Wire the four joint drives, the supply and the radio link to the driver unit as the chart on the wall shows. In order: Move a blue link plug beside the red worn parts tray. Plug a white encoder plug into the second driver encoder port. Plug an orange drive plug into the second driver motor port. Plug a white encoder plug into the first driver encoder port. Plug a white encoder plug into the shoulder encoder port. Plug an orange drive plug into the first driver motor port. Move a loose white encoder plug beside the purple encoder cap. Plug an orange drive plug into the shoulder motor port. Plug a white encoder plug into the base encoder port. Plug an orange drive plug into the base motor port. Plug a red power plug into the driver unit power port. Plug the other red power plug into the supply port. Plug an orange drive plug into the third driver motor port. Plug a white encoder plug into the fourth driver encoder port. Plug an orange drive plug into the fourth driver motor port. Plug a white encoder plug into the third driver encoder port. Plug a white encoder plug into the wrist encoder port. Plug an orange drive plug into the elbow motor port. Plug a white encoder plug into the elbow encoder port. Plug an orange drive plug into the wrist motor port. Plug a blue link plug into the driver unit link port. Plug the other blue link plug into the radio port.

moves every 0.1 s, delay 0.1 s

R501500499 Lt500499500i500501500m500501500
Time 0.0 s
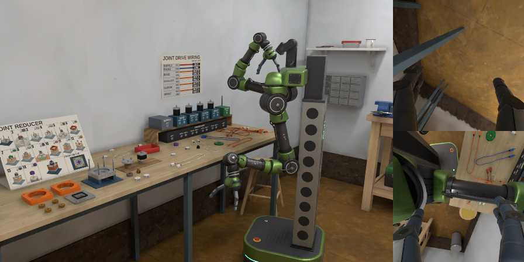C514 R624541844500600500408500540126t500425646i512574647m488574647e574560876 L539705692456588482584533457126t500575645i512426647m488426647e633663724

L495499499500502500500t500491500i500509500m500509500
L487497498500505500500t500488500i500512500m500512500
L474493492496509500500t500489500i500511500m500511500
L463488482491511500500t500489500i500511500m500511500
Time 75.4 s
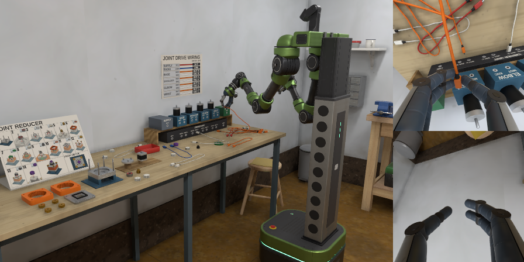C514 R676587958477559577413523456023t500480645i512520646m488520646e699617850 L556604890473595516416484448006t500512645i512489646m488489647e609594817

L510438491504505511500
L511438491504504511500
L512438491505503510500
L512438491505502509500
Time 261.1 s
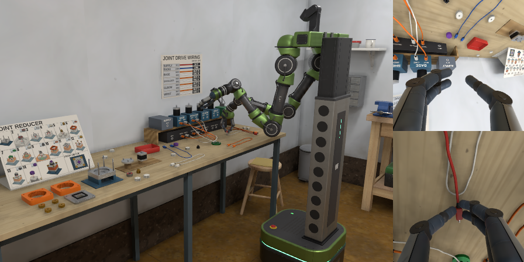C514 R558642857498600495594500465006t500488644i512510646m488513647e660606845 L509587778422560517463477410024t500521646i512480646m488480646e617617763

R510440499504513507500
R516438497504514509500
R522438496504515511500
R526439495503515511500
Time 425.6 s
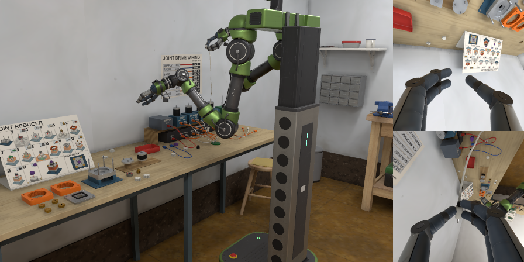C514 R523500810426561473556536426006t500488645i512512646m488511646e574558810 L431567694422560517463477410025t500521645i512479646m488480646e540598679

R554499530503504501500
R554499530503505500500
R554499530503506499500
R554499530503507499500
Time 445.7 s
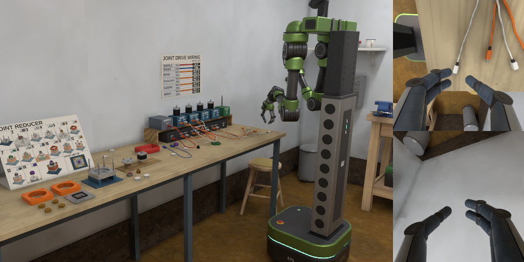C514 R696567975479560577412523458025t500479645i512520646m488520646e717598866 L634633877503600503433500574025t500521645i512479646m488480646e645599779

hold
hold
L500499499
hold
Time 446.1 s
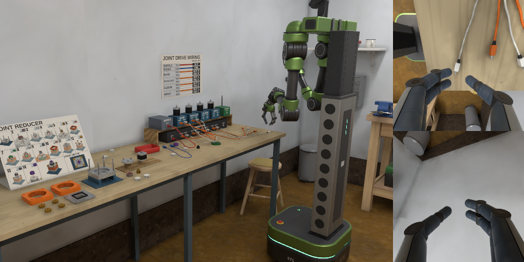C514 R696567974479559578412523458025t500479645i512520646m488520646e717598866 L636635878504600503433500575025t500521645i512479646m488480646e645599779

R500499498
R499499497
hold
hold
hold
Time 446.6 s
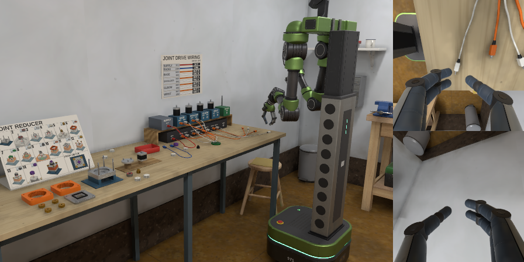C514 R695567974479559578412523458025t500479645i512520646m488520646e717598866 L636635878504600503433500575025t500521645i512479646m488480646e645599779

L500507498500503500500
L499515497500507500500
L499525496500511500500
L499529495500513500500
L499528496500510500500
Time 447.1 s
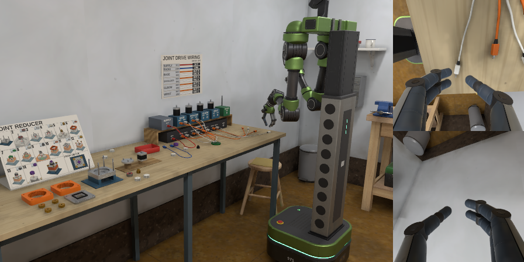C514 R695567974479559578412523458025t500479645i512520646m488520646e717598866 L636640878504600503439500579025t500521645i512479646m488480646e645599777

L499524497
L500517498
L500512499
L500507499501500500500
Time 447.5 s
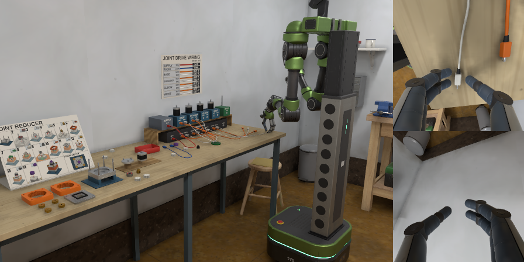C514 R695567974479559578412523458025t500479645i512520646m488520646e717598866 L635649877504600502446501584025t500521645i512479646m488480646e645599775

L500504499
hold
R500499499 Lt500496499i500502500m500503499
L500502499t500491497i500506498m500507498
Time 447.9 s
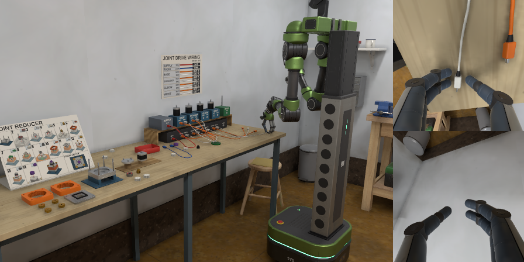C514 R695567974479559578412523458025t500479645i512520646m488520646e717598866 L635650877504600503446500584025t500521645i512480646m488480646e645599775

Lt500486495i500511497m500511497
Lt500503501i500500501m500498501
Lt500506503i500499502m500496502
Lt500505502i500495502m500497501
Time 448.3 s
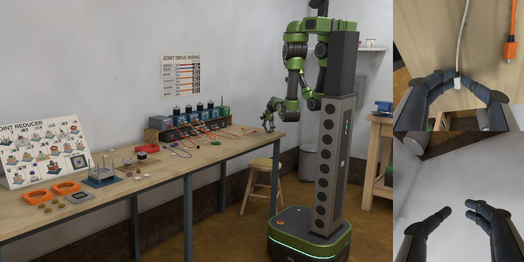C514 R695567974479559577412523458025t500479645i512520646m488520646e717598866 L635651877504600503446500584010t500513642i512486644m488486645e645599775

L501501498t500498500i500499501m500502500
Lt500494499i500502500m500505499
Lt500494498m500506498
Lt500495499i500503500
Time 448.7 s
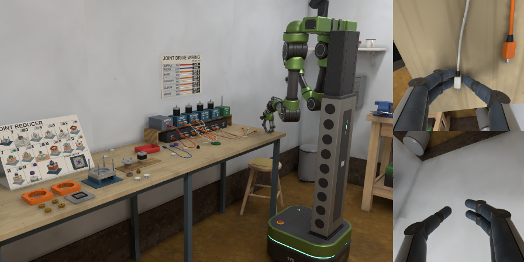C514 R695567974479559578412523458025t500479645i512520646m488520646e717598866 L635651877504600503446500584013t500515644i512485645m488485646e645599775

Lt500496499i500503500m500504499
hold
hold
Li500504499m500505499
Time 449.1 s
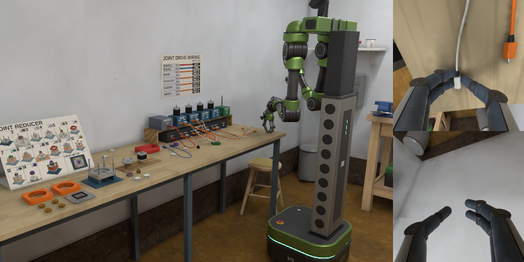C514 R695567974479559578412523458025t500479645i512520646m488520646e717598866 L636651877504600503446500584008t500512644i512486645m488486645e645599775

hold
hold
Lt500496499
hold
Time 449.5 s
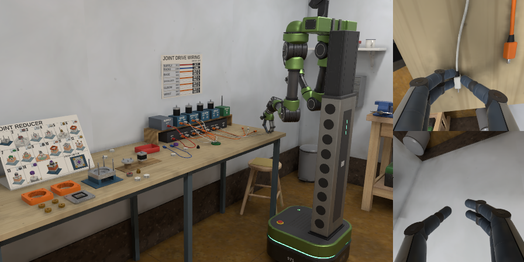C514 R695567974479559578412523458025t500479645i512520646m488520646e716598866 L636651877504600503446500584008t500512644i512487645m488487646e645599775

Li500503500
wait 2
L500491499t500492497i500506498m500508497
L500480499t500489495i500508497m500510496
L499464499501498500500i500509497m500511496
L498453499501494499500
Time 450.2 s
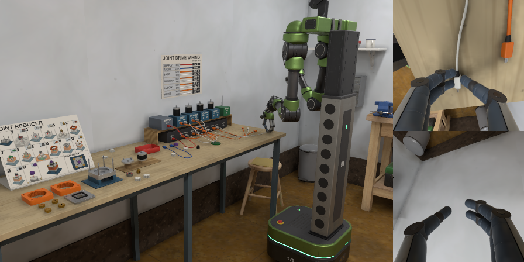C514 R695567974479559577412523458025t500479645i512520646m488520646e717598866 L635648877504600503446500584007t500511644i512487645m488487646e645599775

L494447499502488499500
L489447500503483499500
L484452501504480498500
L479457501504479498500
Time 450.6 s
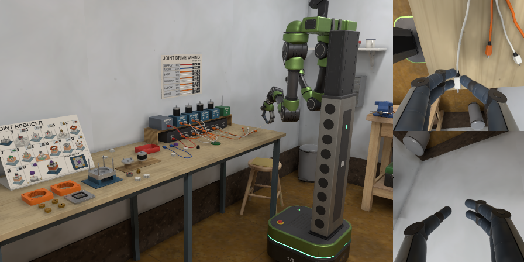C514 R695567974479559578412523458025t500479645i512520646m488520646e717598866 L633630877505600506436498577006t500511643i512488645m488487646e645599777

L476463501504479498500
L474467502503479498500
L471471502503479498500
L469474502502479498500
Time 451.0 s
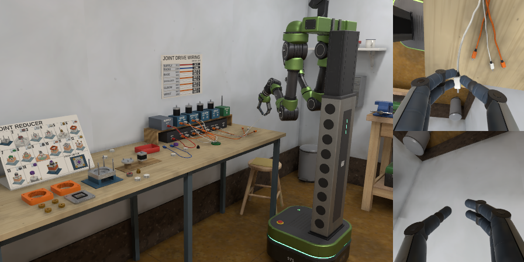C514 R695567974479559578412523458025t500479645i512520646m488520646e717598866 L625616878505599513418497557006t500511643i512488645m488487646e644598784

L468478502502479498500
L467481502501479499500
L466484502501479499500
L465487502501478498500
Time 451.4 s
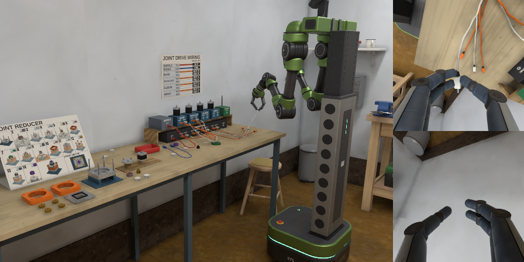C514 R695567974479559578412523458025t500479645i512520646m488520646e717598866 L613608880504599517406498533006t500511643i512488645m488487646e642597792

L464490501501478498500
L464493500500479498500
L463496500500479498500
L463499501499479498500
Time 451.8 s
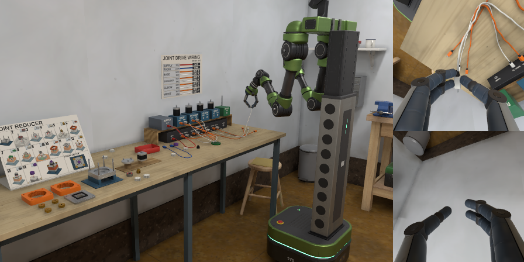C514 R695567974479559578412523458025t500479645i512520646m488520646e717598866 L600604881502598518400501507006t500511643i512488645m488487646e638595799

L463502501499479498500
L463504500498479499500
L462507500498479499500
L461508501498478499500
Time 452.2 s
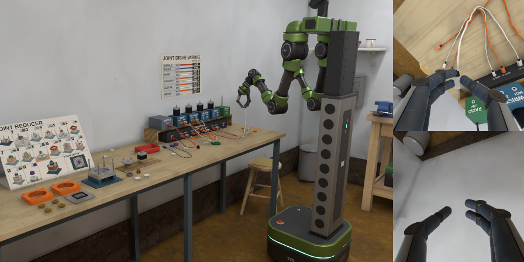C514 R695567974479559578412523458025t500479645i512520646m488520646e717598866 L587605882500598518402504480006t500511643i512488645m488487646e632592806

L461511503498479498500
L462513504497479498500
L463516506495479498500
L464518509494480499500
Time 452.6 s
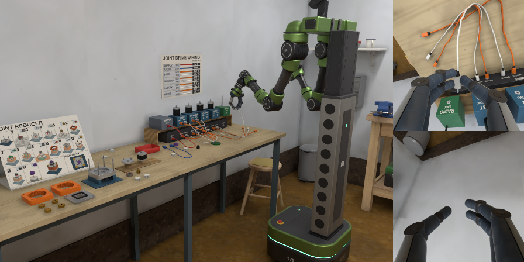C514 R695567974479559578412523458025t500479645i512520646m488520646e717598866 L572609883499599514411505455006t500511643i512488645m488487646e625588813

L467521512492481498500
L471523515491484498500
L477523515493490498500
L482521513
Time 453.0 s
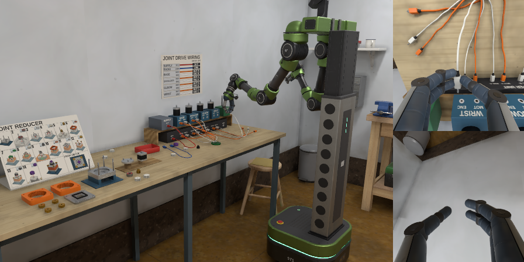C514 R695567974479559578412523458025t500479645i512520646m488520646e717598866 L560617888499600504425502434006t500511643i512488645m488487646e616579824

L490514507
hold
hold
L500499499
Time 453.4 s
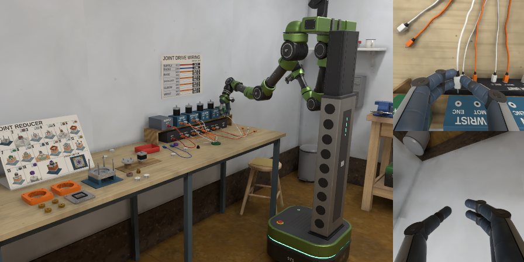C514 R695567974479559578412523458025t500479645i512520646m488520646e717598866 L555623891500600500427500431006t500511643i512488645m488487646e613574829

hold
hold
hold
hold
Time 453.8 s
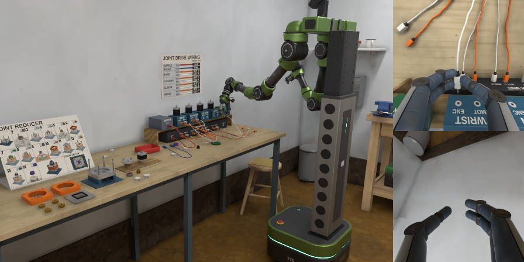C514 R695567974479559578412523458025t500479645i512520646m488520646e717598866 L555623891500600501427500432006t500511643i512488645m488487646e613574829

hold
L500499498
hold
hold
hold
L500499499
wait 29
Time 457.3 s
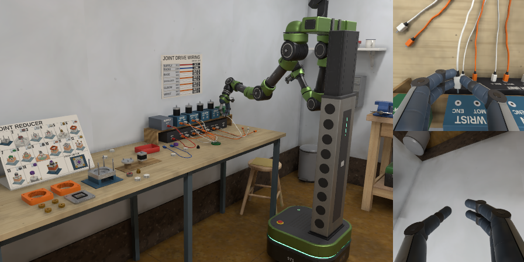C514 R695567974479559578412523458025t500479645i512520646m488520646e717598866 L555622891500600501427500432006t500511643i512488645m488487646e612574829

hold
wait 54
L498499500
L495499502499501500500
L491499506499503500500
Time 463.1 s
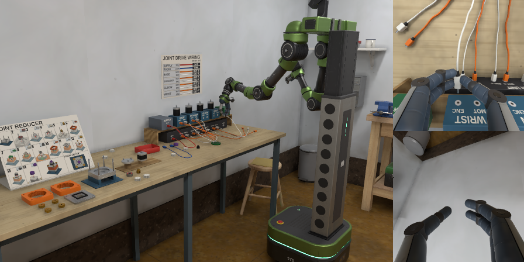C514 R695567974479559578412523458025t500479645i512520646m488520646e717598866 L554622892500600501427500432006t500511643i512488645m488487646e612573829

L489500507498504499500
L489500507499504499500
L491499506499503499500
L493498505500502500500
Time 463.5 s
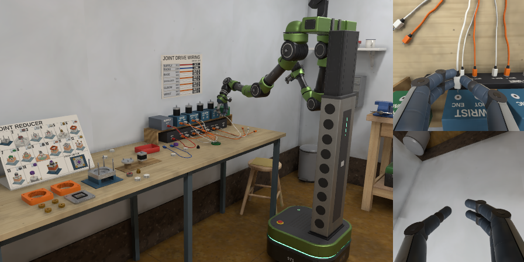C514 R695567974479559578412523458025t500479645i512520646m488520646e717598866 L551623894501600499424500435006t500511643i512488645m488487646e609569832

L495498504
L496499503501500501500
L497500502501500501500
hold
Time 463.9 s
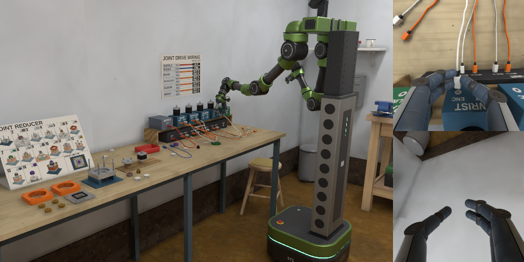C514 R695567974479559578412523458025t500479645i512520646m488520646e717598866 L549623896501600499423500436006t500511643i512488645m488487646e608566835

hold
L499499500
hold
hold
L498499501503500502500
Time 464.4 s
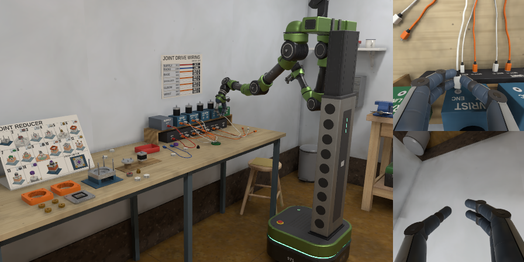C514 R695567974479559578412523458025t500479645i512520646m488520646e717598866 L548623896500600499423499436006t500511643i512488645m488487646e608566835

L497498502505500504500t500489495i500509496
L496498502506500505500
L496498502506500505500
L495498503505500504500i500509497m500512496
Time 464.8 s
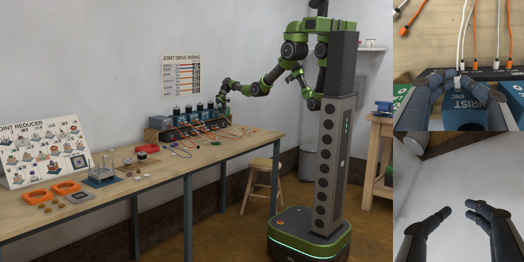C514 R695567974479559578412523458025t500479645i512520646m488520646e717598866 L548623897496600504423500436006t500510643i512488645m488487646e609568833

L495498505504500503500
L493497506
L493497506
L493496506
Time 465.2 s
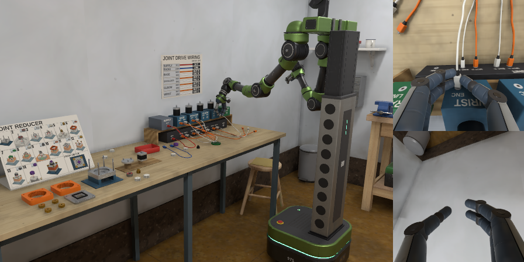C514 R696567974479559578412523458025t500479645i512520646m488520646e717598866 L547623898494600507423500436006t500510643i512488645m488487647e609569832

hold
L496497503
L496499502
L497499501
L499499499
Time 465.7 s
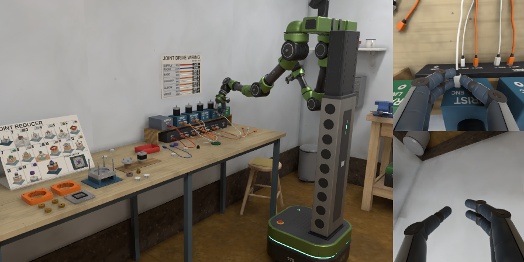C514 R696567974479559578412523458025t500479645i512520646m488520646e717598866 L546623898494600507423500436006t500510643i512487645m488487647e609569833

L501500498
L502501498
hold
hold
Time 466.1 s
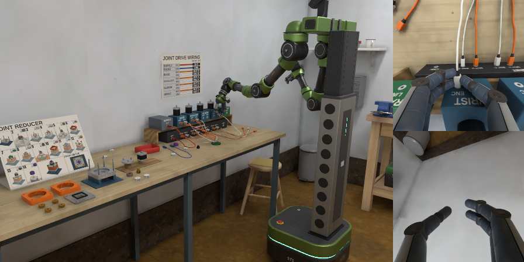C514 R695567974479559577412523458025t500479645i512520646m488520646e717598866 L547623898493599508423500436006t500510643i512488645m488487647e610570832

L501500498m500512495
Lt500494498i500506498m500508497
Lt500503501i500498500m500500499
Lt500510502i500493501m500494500
Lt500511502i500492501m500493500
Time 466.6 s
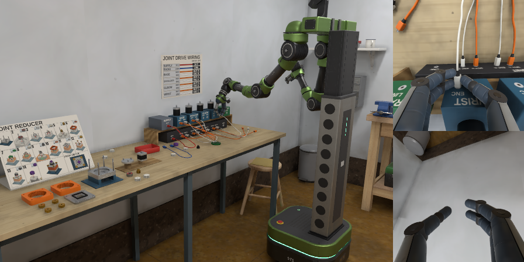C514 R695567974479559578412523458025t500479645i512520646m488520646e717598866 L547623898493599508423500436009t500512644i512487646m488486647e610570831

Lt500509502m500493500
Lt500504501m500497500
Lt500501500i500499500
L501498498
L505489494t500499500
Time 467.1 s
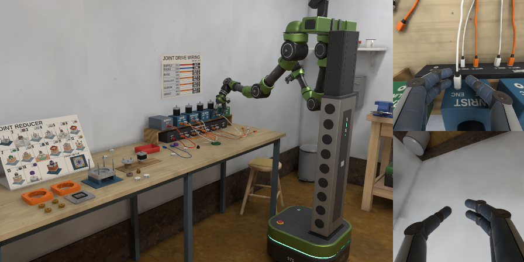C514 R695567974479559578412523458025t500479645i512520646m488520646e717598866 L547623898493599508423500436025t500522646i512480646m488479647e610570831

L511480489500501500500
L522472480500507500500
L532470473499515500500
L544477474498520500500
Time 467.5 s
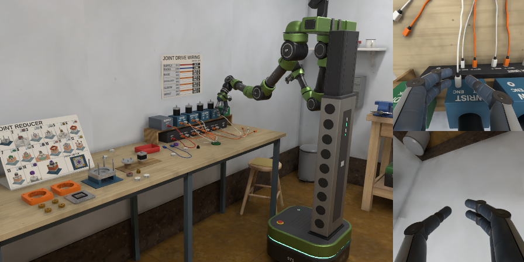C514 R695567974479559577412523458025t500479645i512520646m488520646e717598866 L550617895493599508422500438024t500521646i512480646m488479647e613575828

L551487484498522499500
L553504502498522499500
L549518519498522499500
L545529528498522499500
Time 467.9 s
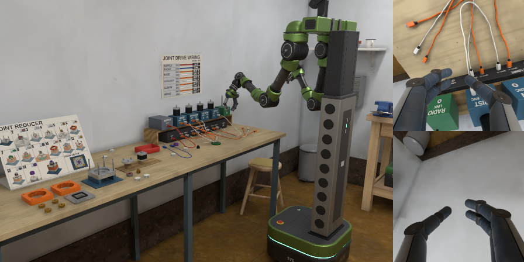C514 R695567974479559578412523458025t500479645i512520646m488520646e717598866 L565611888495600508410499457024t500521646i512480646m488479647e623584818

L542535531498522499500
L539538529499522499500
L536539527499521499500
L530534522500515499500
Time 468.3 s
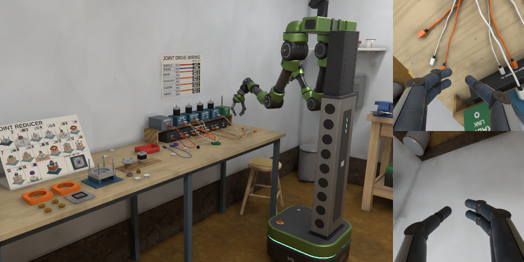C514 R695567974479560577412523458025t500479645i512520646m488520646e717598866 L583624900498600506401499487024t500521646i512480646m488479647e630586819

L523526517500509500500
L514515510501504500500
hold
hold
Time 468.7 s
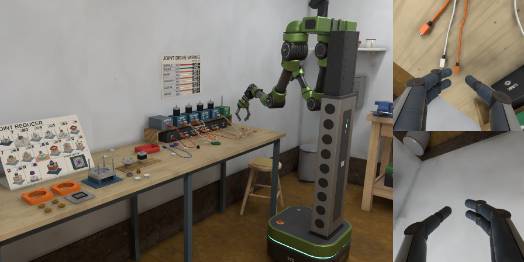C514 R695567974479559578412523458025t500479645i512520646m488520646e717598866 L592634907500600505400499502024t500521646i512480646m488479647e633585820

hold
hold
L500507499500501500500
L501515501500502500500
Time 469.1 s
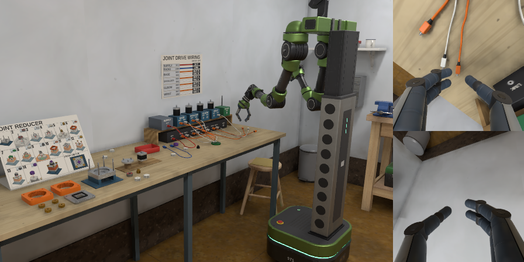C514 R695567974479559578412523458025t500479645i512520646m488520646e717598866 L593635907500600505400500502024t500521646i512480646m488479647e633586820

L502525501500503500500
L502529502500504499500
L501528501
L500523500501502500500
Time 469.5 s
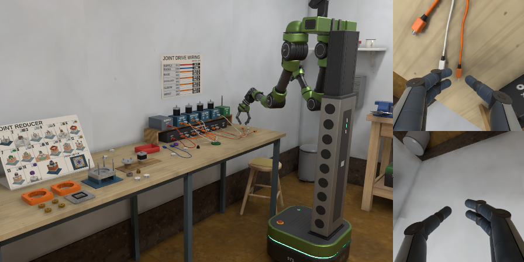C514 R695567974479559577412523458025t500479645i512520646m488520646e717598866 L593643908500600505400500505024t500521646i512480646m488479647e633586820

L500516499
L501511498
L501507498
L500504498
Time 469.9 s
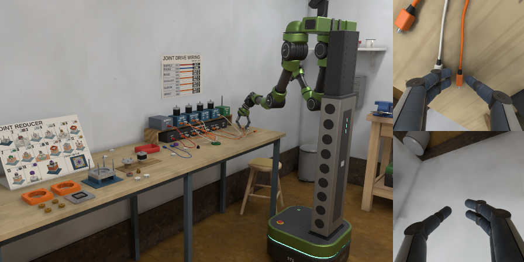C514 R695567974479559578412523458025t500479645i512520646m488520646e717598866 L593650908500600505400500507024t500521646i512480646m488479647e633585821

L500502499
hold
Lt500501500
Li500500501
hold
Lt500496500i500503501m500504500
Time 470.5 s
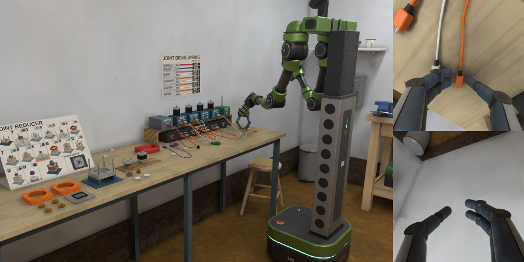C514 R695567974479559578412523458025t500479645i512520646m488520646e717598866 L593650908500600505400500507024t500521645i512480646m488479647e633585821

Lt500495500i500504500m500505500
Li500505500m500505500
Lt500495500i500505500m500505500
Lt500495500m500505500
Lt500495500i500504500m500505500
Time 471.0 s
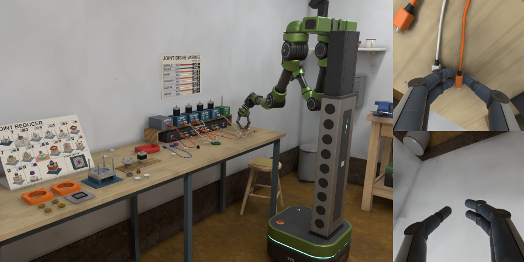C514 R695567974479559578412523458025t500479645i512520646m488520646e717598866 L593650908500600505400500507015t500516645i512483646m488485647e633585821

Lt500495500i500504500m500506500
Lt500500499i500504501m500500499
Li500504500m500500499
Lt500501500i500505500
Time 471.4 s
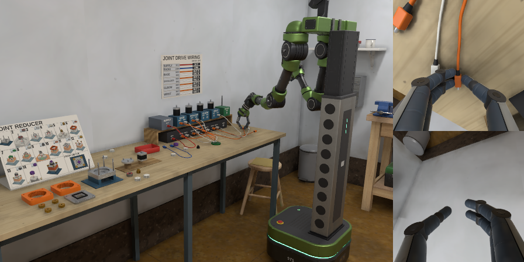C514 R695567974479559578412523458025t500479645i512520646m488520646e717598866 L593650908500600506400500507009t500513646i512487647m488487648e633585821

Lt500495499i500501500m500505499
Lt500491497i500502499m500507498
Lt500489496i500503498m500508498
Li500505498
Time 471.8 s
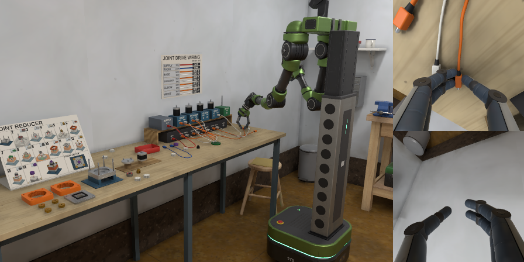C514 R696567974479559578412523458025t500479645i512520646m488520646e717598866 L593650908500600505400500507008t500513645i512488646m488488647e633585821

Lt500492497
Lm500508497
hold
hold
L500491498t500488495i500508497m500511496
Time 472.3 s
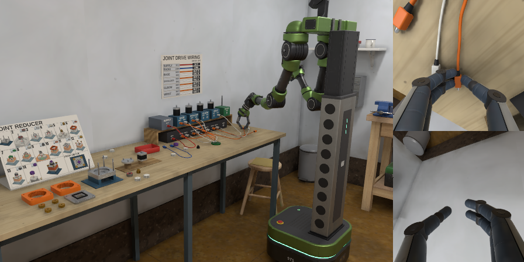C514 R695567974479559578412523458025t500479645i512520646m488520646e717598866 L593651908500600506400500507007t500512645i512488646m488488647e633585821

L500479498t500486494i500510496m500513495
L499462498500498500500
L498450495500497501500
L495443491501494501500t500486494
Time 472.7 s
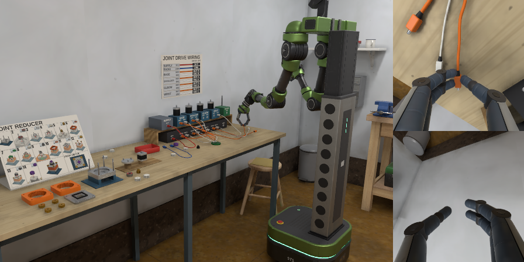C514 R695567974479559577412523458025t500479645i512520646m488520646e717598866 L593642908500600506400500506006t500511645i512488646m488488647e633586820

L491441485502491501500
L486444477502488501500
L481448470502487501500
L477454463502486500500
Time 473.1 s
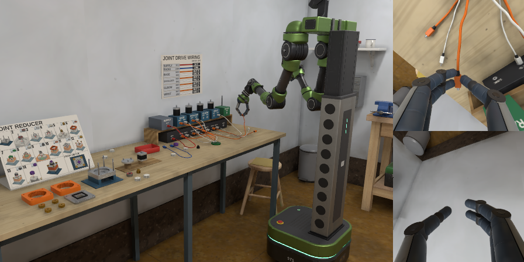C514 R695567974479559578412523458025t500479645i512520646m488520646e717598866 L589621902498600508400498494006t500511645i512488646m488488647e632586819

L473460458502485500500
L468467455501484500500
L464474454501484500500
L459482454500483499500
